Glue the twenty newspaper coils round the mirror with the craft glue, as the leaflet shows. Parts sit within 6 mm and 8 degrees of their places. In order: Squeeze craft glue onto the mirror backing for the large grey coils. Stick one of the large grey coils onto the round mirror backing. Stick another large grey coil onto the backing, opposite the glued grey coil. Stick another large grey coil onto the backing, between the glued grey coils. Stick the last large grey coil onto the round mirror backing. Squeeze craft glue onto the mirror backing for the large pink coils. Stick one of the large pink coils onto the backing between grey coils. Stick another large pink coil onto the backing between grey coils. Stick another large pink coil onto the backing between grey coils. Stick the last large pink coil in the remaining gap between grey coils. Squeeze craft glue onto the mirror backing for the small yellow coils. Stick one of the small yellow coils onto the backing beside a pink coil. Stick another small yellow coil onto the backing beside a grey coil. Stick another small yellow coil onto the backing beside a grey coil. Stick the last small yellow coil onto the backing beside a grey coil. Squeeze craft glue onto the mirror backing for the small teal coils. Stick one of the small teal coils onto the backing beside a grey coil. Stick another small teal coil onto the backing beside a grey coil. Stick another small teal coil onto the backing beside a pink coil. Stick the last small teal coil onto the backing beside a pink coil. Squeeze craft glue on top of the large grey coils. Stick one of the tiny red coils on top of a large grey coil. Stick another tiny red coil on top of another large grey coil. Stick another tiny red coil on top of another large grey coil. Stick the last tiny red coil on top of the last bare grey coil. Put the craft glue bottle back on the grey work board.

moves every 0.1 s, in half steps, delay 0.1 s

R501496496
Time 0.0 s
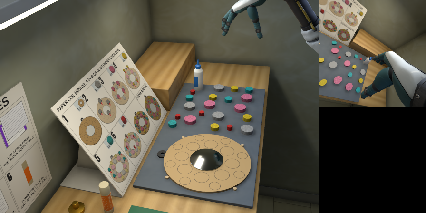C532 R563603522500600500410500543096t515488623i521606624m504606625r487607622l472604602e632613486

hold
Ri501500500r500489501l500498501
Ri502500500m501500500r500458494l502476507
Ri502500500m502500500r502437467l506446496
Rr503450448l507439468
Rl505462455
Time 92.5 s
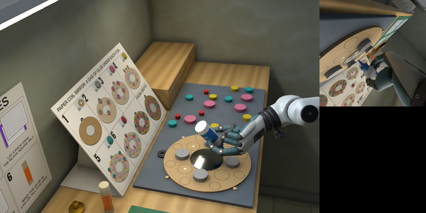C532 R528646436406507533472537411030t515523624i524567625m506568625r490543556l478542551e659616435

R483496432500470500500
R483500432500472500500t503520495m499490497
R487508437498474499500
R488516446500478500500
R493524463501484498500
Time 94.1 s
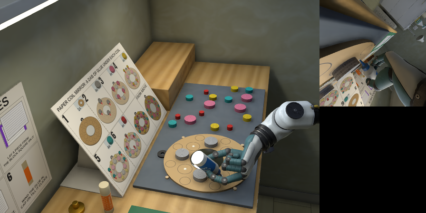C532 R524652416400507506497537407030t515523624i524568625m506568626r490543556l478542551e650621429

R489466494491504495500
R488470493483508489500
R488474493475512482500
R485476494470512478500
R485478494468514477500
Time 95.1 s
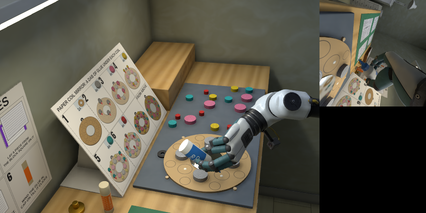C532 R518643415409539513486499401030t515523624i524568625m506568626r490543556l478542551e644624426

R481484495465516478500
R479486494465516478500
R479488494465516478500
R478488496468514477500
R478488496466514476500t500520495m500490496
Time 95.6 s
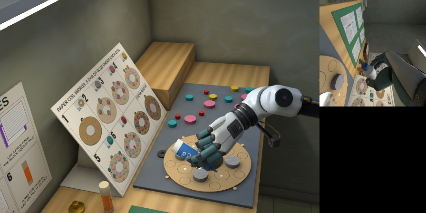C532 R513641413421561508469473409030t516523624i524568625m506568626r490543556l478542551e635626424

R478488496465514478500
R478492496465516478500
R478492496467516479500
R478490496467516479500
R480492497465514478500
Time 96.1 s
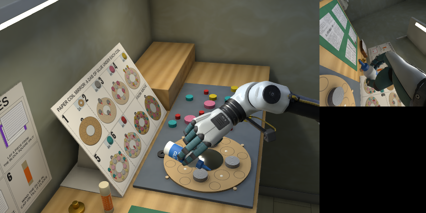C532 R508640413434575498452456424030t515523624i524567625m506568625r490543556l478542551e628626423

R478494496465516478500
R478494496465516478500
R478494496467516479500
R480496497467514479500
R480498497467516479500
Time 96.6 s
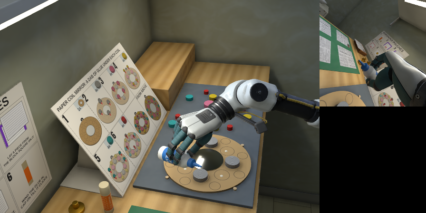C532 R504639412446583484436448444030t515523624i524567625m506568625r490543556l478542551e622626423

R480498497465516478500
R478498496465516478500
R480500497465516478500
R480500497467516479500
R482502497467516479500
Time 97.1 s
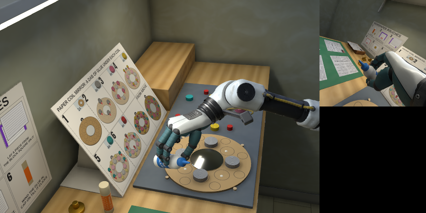C532 R499640410460584464419449471030t515523624i523567625m506568625r490543556l478542551e615625423

R480500497467516479500
R480502497467516479500
R480502497467516479500
R482506497465518478500
R482506497465518478500
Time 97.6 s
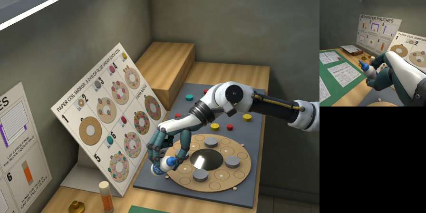C532 R495641410468579447409459494030t515523624i523567625m506568625r490543556l478542551e610625423

R482508497467516479500
R484508498467516479500
R483508500467516479500
R485510499467518479500
R486510497467518479500
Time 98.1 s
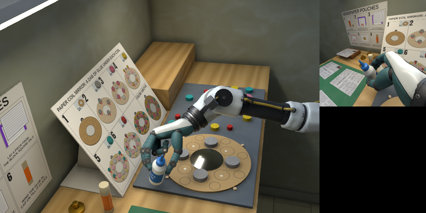C532 R490644409473565429404480519030t514523624i523567625m506568625r490543556l478542551e605624422

R487512495467518479500
R486512497467516479500
R487518495474514484500
R489520496481510488500
R493524495
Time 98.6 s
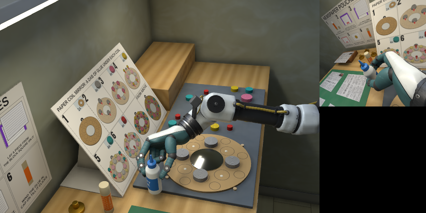C532 R487647408472551419405500532030t514523624i523567625m506568625r490543556l478542551e603623421

R496524499497502497500
R499516497
R501504498
hold
hold
hold
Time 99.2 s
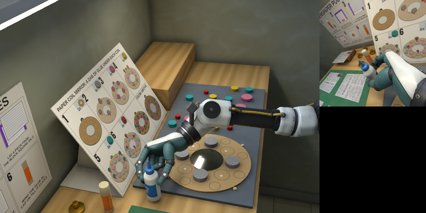C532 R486652408472550418406503534030t514523624i523567625m506568625r490543556l478542551e601623420

hold
R503496499
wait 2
R503502499497500501500t503520495i499491498
R503508499495500502500
R503510499493500502500
R503508499492500503500
R503508499493500502500
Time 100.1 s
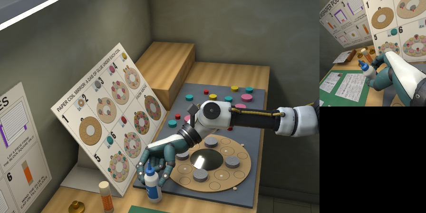C532 R486653408472547416406503534030t515523624i524567625m506568625r490543556l478542551e601623421

R501506498495500502500
R501500498
Rt501515497i499493499m500493498
Rt500505499i500498499m500498499
Rt500499500i500501500m500501500
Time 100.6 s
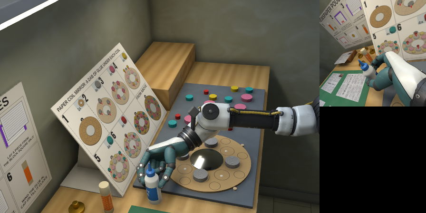C532 R486655408471543415406503533030t516523624i524567625m506568625r490543556l478542551e601622422

Rt500497500i500503500m500503500
Rt500496500i500505500m500505500
Rt500484500i500517500m500518500r500498504l500500503
Rt500484500i500517500m500517500r500499504l500499503
Rt500490500r500498507l501498506
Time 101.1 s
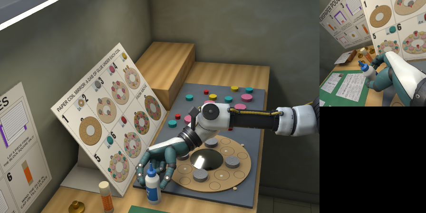C532 R486655408471543415406503533053t516512625i524579626m506581626r490542558l478541552e601622422

Rl500499504
Rr500500503l500500503
Rr500500502l500500502
Rr500500502
hold
Rr500500501l500499501
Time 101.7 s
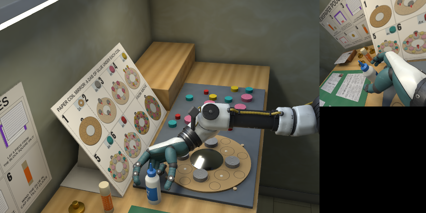C532 R486655408471543415406503533067t515506624i524587625m506588625r490540566l478539559e601622422

Rr500500501
hold
R503496503
R507492515
R516486532
R523480547
R533478560504498500500
R541474567513496501500
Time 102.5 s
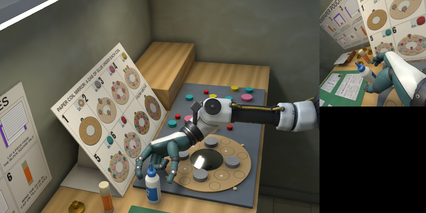C532 R488653413471543415406503534067t515506624i524587625m506588625r490540566l478539559e603622427

R549474574521490502500
R556474579531486503500
R560476585537484503500t500505500i500495500m500495500
R566478585538482502500
R570480587538480502500i500495500m500495500
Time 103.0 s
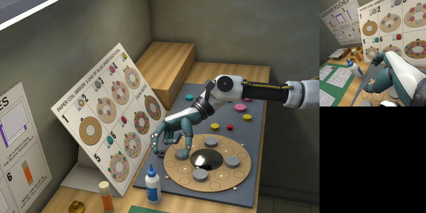C532 R500648432477559423404496526065t516507625i524586625m506587625r490540566l478539559e613617444

R572484585537478503500i500498500m500499500
R570488585537476503500t500507500i500496500m500497500r500500498l501500499
R570490585537476503500t499501500i500499500m500499500r500499500l501500500
R569490584535476503500t500506500i500497500m500496500r500500499l500500499
R567496581533476504500t500498500i500502500m500501500r500500501l500500501
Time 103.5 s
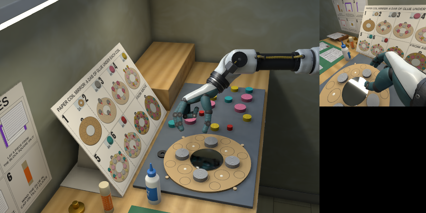C532 R519646457488582444401487503052t515513625i524580625m506581625r490540565l479539559e628597469

R567498581535474505500t500498500m500501500
R571498578533472504500
R572498575533472504500
R572502575533472504500
R571508572533470504500
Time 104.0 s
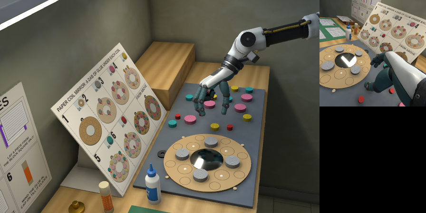C532 R535647476494593465403486480055t515512625i524582625m506582625r490540566l479539560e634577481

R569510571531468503500
R568514569529468502500
R570520569528468504500
R568524562525470503500
R560526551518478503500
